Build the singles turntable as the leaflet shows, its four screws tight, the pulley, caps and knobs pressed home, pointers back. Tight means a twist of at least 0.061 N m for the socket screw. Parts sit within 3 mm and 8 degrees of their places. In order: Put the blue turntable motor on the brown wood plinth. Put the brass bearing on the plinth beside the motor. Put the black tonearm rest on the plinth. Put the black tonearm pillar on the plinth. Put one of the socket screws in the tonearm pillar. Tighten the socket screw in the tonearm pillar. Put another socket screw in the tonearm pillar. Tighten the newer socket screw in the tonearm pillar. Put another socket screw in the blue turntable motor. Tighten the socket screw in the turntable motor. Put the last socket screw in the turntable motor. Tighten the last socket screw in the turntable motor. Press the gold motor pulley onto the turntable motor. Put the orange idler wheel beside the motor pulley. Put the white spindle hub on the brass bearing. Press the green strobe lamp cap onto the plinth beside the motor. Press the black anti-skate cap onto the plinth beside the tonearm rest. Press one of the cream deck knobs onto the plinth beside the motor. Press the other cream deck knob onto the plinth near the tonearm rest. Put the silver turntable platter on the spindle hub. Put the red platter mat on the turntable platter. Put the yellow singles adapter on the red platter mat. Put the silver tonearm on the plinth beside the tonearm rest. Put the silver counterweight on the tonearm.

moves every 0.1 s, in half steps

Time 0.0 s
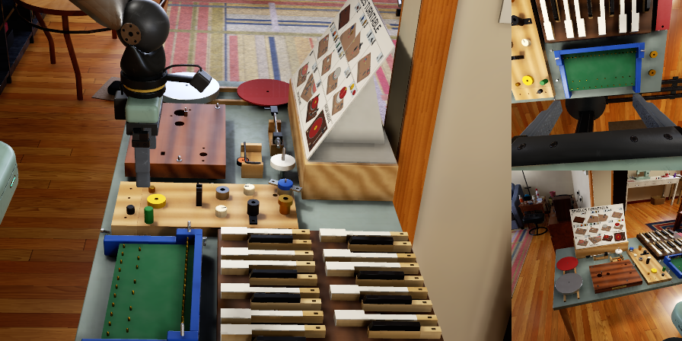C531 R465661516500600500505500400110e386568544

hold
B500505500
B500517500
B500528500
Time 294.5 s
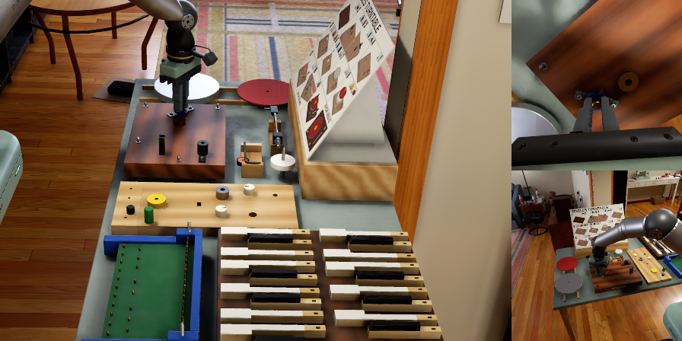C531 R464714675499600501453500412013e402607631

R499500499
hold
R499498499
hold
hold
R499498499500500500524
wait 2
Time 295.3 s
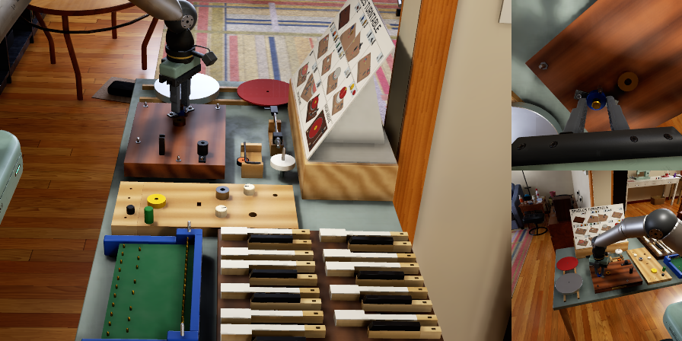C531 R464714675500600501453501412037e401607631

hold
R501488499499502501500
R503464497500506500500
R521458481500516500500
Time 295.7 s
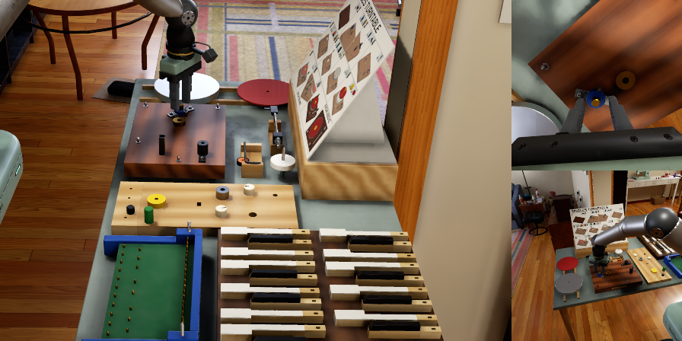C531 R464711674499600501451500413037e401605630

R546474450500530500500
R566498430500542500500
R569510422500550500500
R569518419500554500500
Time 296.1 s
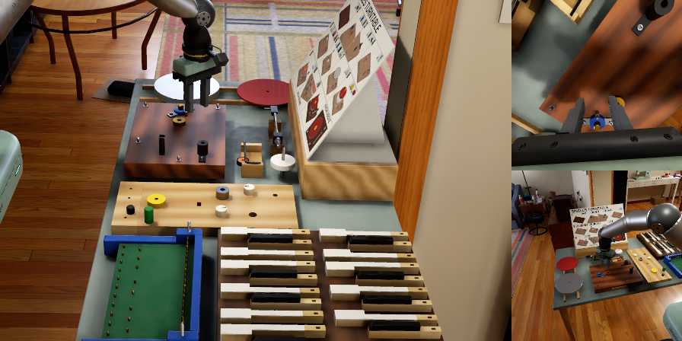C531 R475708663499600501431500427037e406605626

R570518418500556500500
R572516419500558500500e540526491
R572514422500556500500
R567518426499550499500
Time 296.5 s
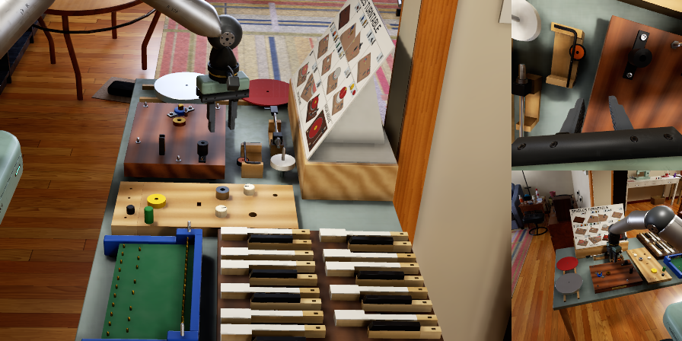C531 R492712643499600501405500468037e415610623

R565526429499544499500
R551532446500534500500
R527534470500520500500
R508526489500508500500
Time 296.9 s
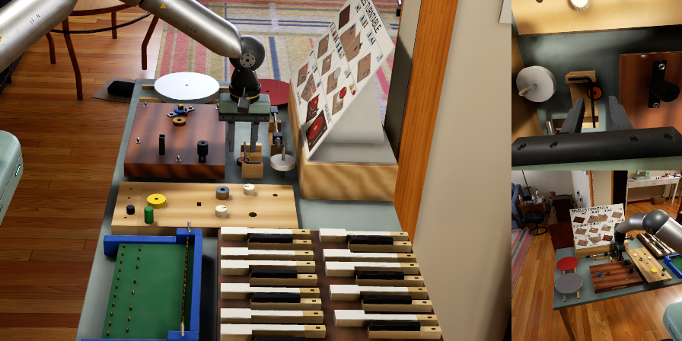C531 R503718632500600500400500493037e424617621

R501516499
R501508499
hold
hold
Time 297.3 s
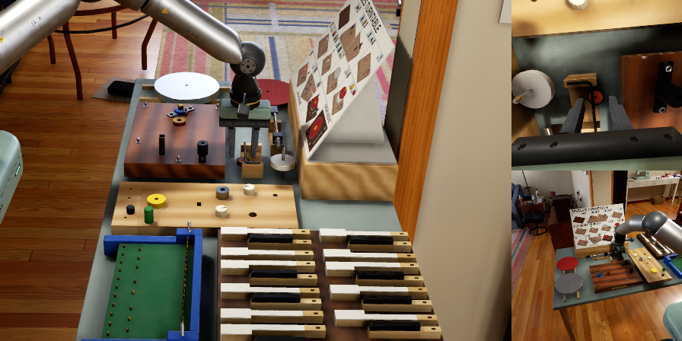C531 R503721631499600501400500494037e425618621

hold
R501506499
R501514496
R501516496
R499512499
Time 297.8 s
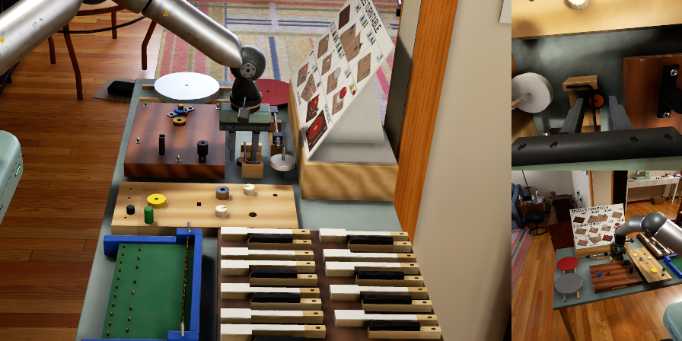C531 R503723631500600501400500494037e426619621

R500508500
R500506500
R500504500
hold
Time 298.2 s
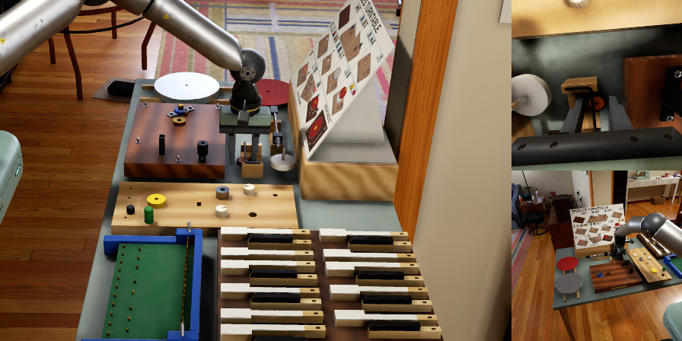C531 R503724631500600501400500494037e426620621

hold
R500500500500500500463
hold
hold
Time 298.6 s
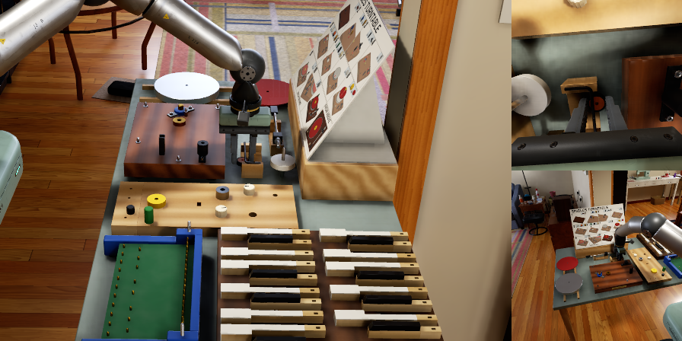C531 R503724631500600501400500494027e426620621

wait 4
R500500508
R499498516
R497498517
R499500510
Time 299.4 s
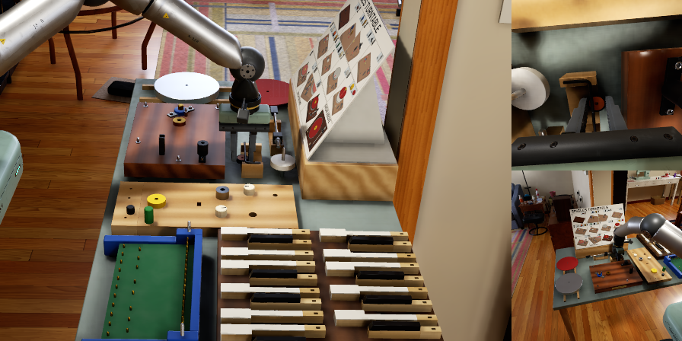C531 R503724633500600500400500494027e425620622

R500502506
R499502504
hold
hold
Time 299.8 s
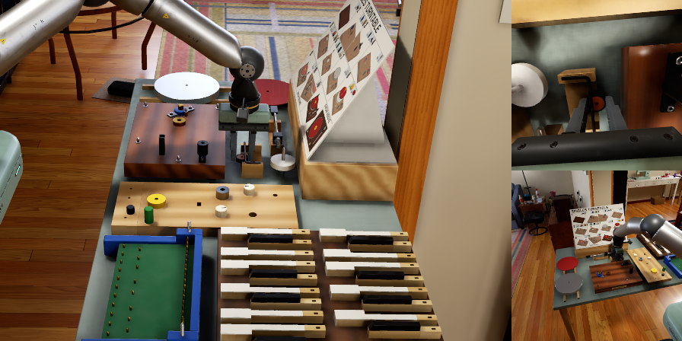C531 R503724634500600501400500494027e425621622

hold
R501500501
R504500501
hold
R501500501
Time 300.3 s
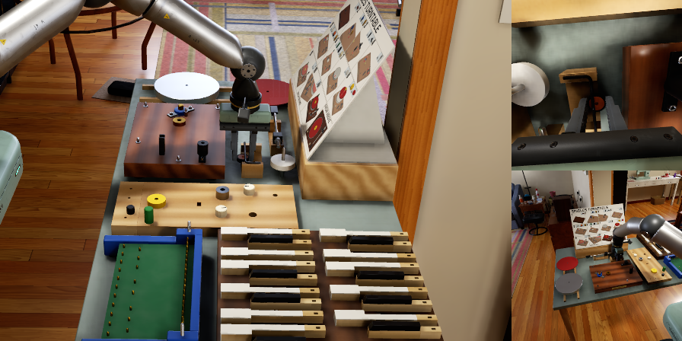C531 R503724634500600501400500494027e426621622

R501500501
hold
hold
R500500500500500500515
R500500500500500500510
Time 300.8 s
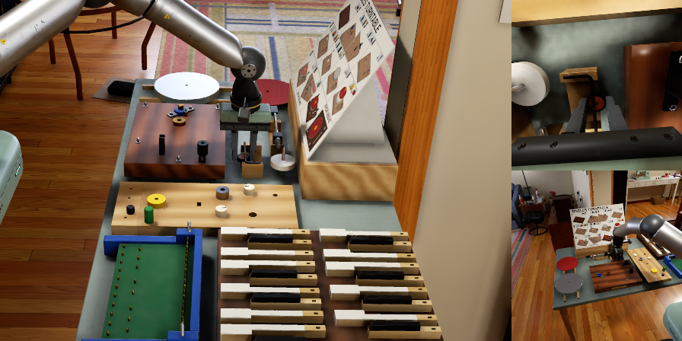C531 R503724635500600501400500494041e426621622

hold
hold
R500498500
R500484500500494497500
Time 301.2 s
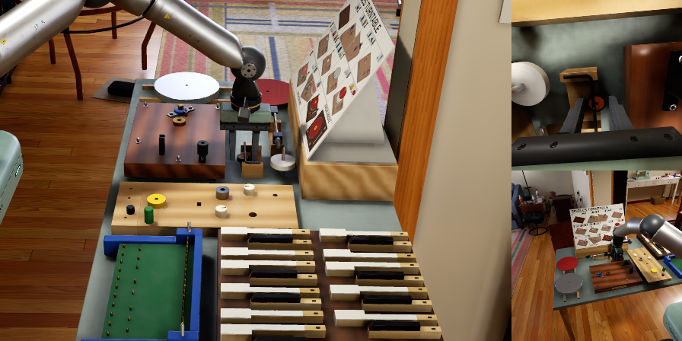C531 R503724635500600500400500493037e426621622

R500472500500484494500
R500470500500462492500
R503476500497444489500
R499482499494434486500
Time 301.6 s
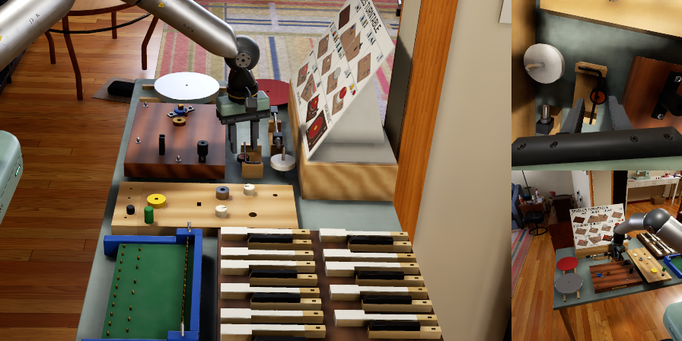C531 R504718634507600500408507462037e423615620

R496484499494432486500
R493488499493432484500
R490494499490434485500
R487498499487434485500e480470492
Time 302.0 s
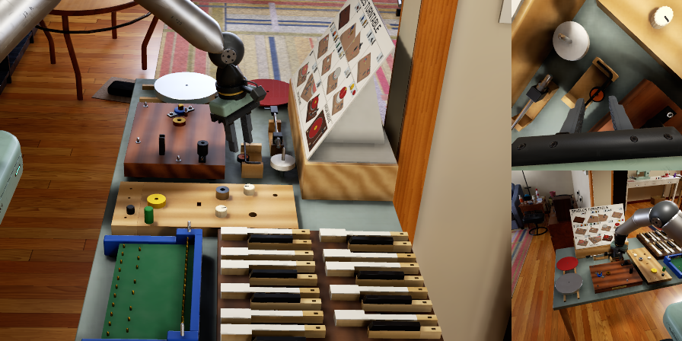C531 R502716634517599501435512425037e419607617

R487500496487432485500e482472490
R487502496484434485500e486476489
R487506496482436485500e490480487
R490514499483440486500e497488492
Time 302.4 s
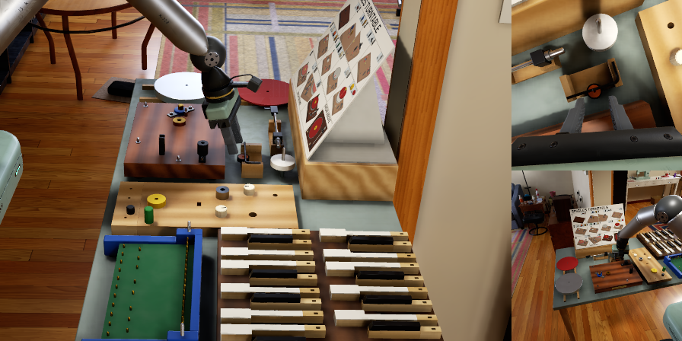C531 R499717633530595501487505401037e416601615

R496520499486450489500
R501522499490472493500
R500524500
R500518500
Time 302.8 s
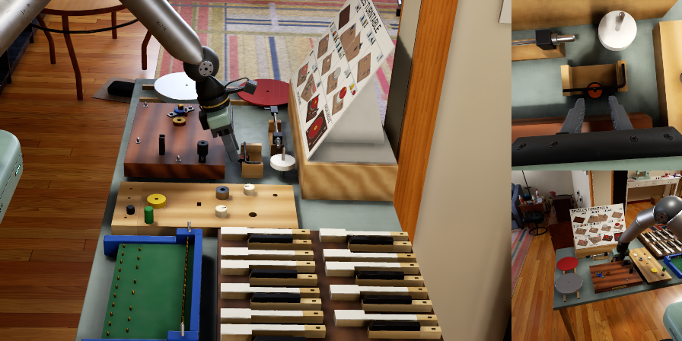C531 R499722633534594501505499400037e417602615

R501510499500500500500
hold
hold
hold
R507504504
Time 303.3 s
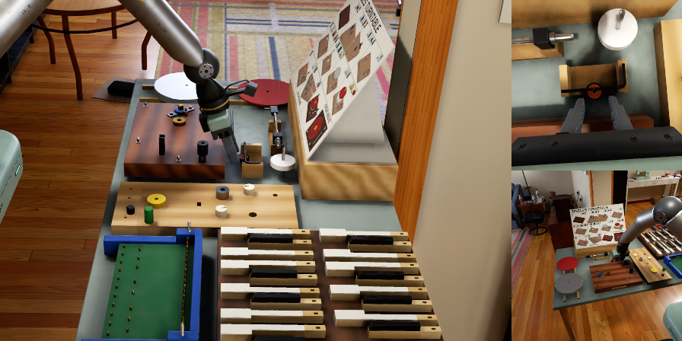C531 R499723633534594501506499400037e418603615

R514506506
R514508503
R513504501
R510504501
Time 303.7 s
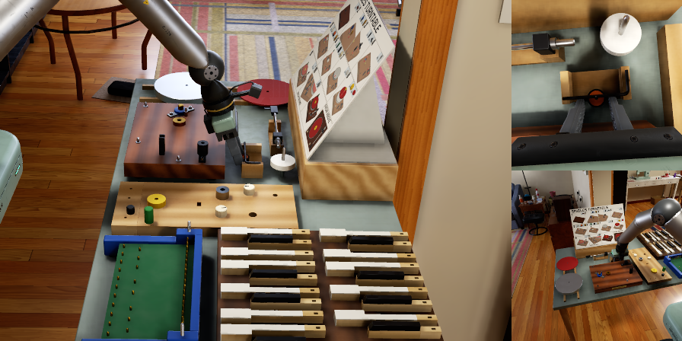C531 R502724634534594501506499400037e420605615

hold
hold
R500500500
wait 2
R500500500500500500463
hold
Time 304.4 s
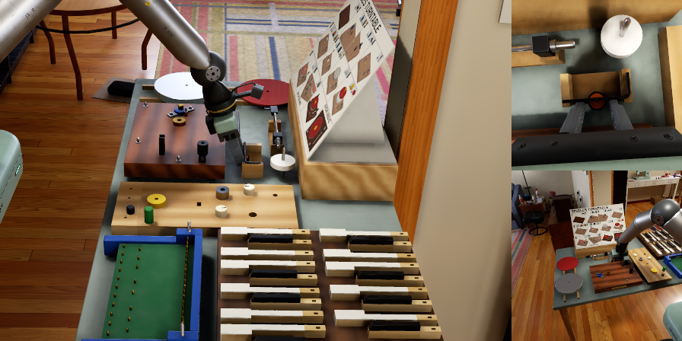C531 R503724634534594501505499400028e420606615

hold
hold
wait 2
R497498500
R492496500
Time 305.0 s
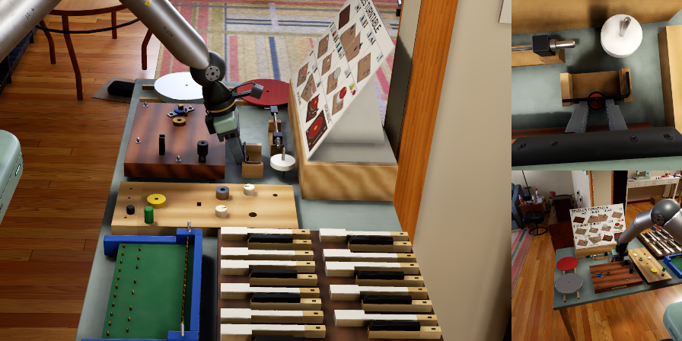C531 R502724634534594501505499400027e420606615

R486492500
R483492500
R487494499
R494496500
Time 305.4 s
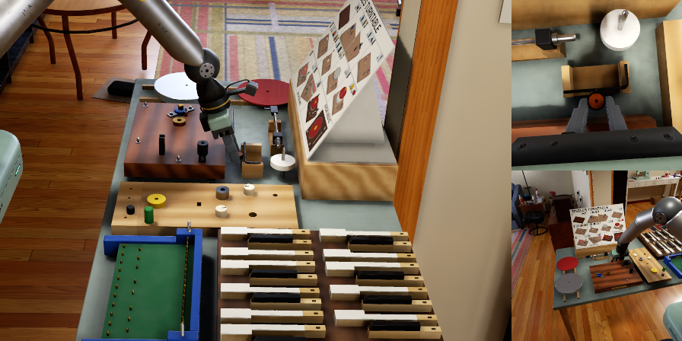C531 R499723634534594501505499400027e418603615

hold
hold
hold
R500476500
R497452506500504500500
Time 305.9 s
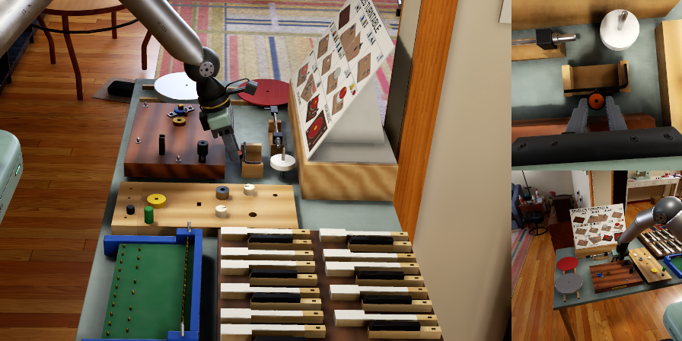C531 R499722634534594501505499400027e417602615

R478444526501516501500
R456450550500526503500
R444462563500532503500
R444476565500536503500
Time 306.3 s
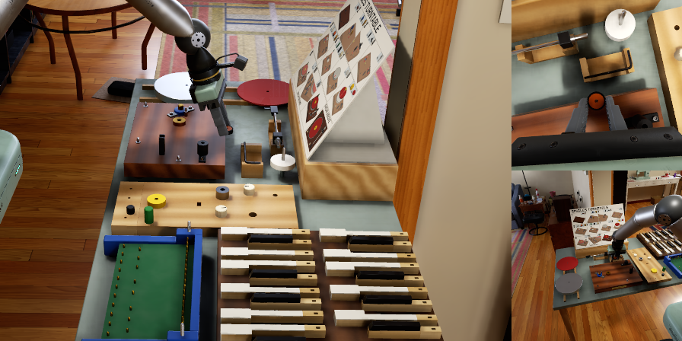C531 R491710643532595496488500401027e405599621

R445484564499538501500
R444486565499538501500
R444490565499536499500
R442494567499536499500
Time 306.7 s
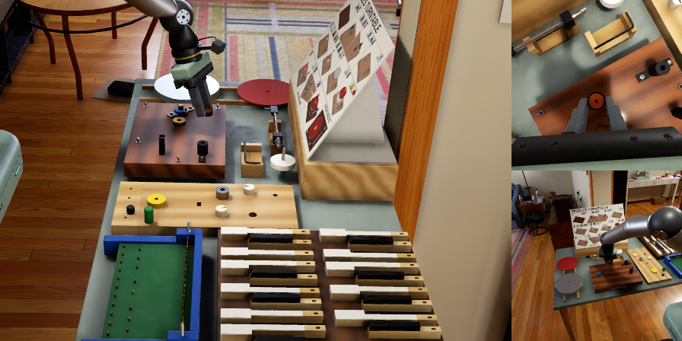C531 R479707657529595487461500408027e391604633

R440496570499534499500
R445502567499530499500
R463512545499520499500
R482520521499510499500
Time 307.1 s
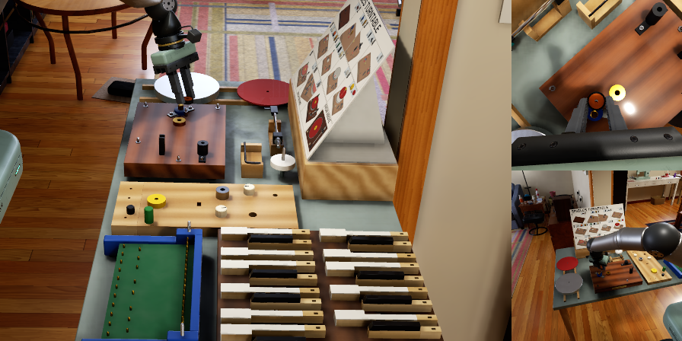C531 R467707671527594480442499419027e383611640

R494516506501504499500
R499510501
R500504500
hold
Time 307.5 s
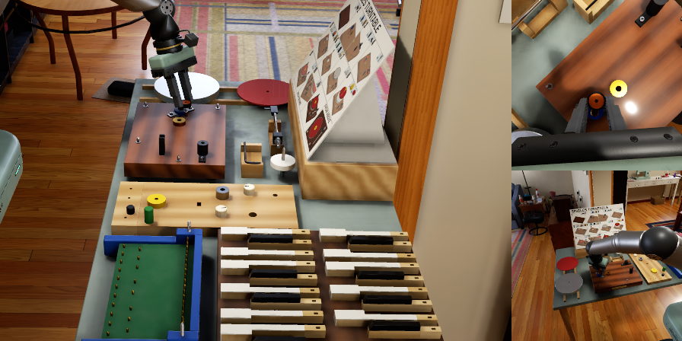C531 R467710671527594480440500420027e382612641

hold
hold
R503504500
R504506499501500501500
R503508497
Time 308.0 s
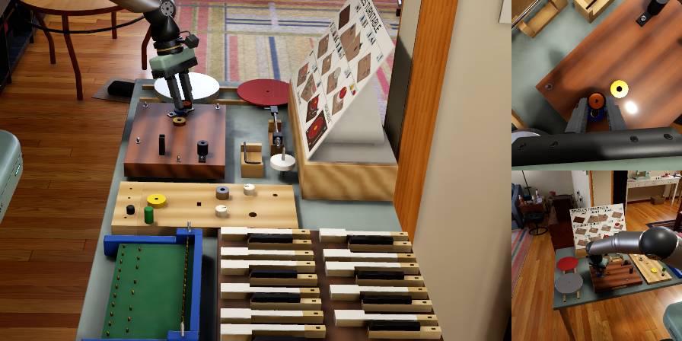C531 R467710671527594480440500420027e383613641

R501506499
R500506500
R500506500
R497508500
